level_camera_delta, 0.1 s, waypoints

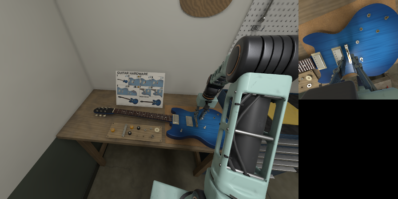R 338 574 460, 0 100 0, 98 0 -18, 21. Base. Head 15 42. Camera 687, 0 67 74, 100 0 0

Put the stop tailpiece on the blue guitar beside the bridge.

R469484495500500500500 B500500500 E498500
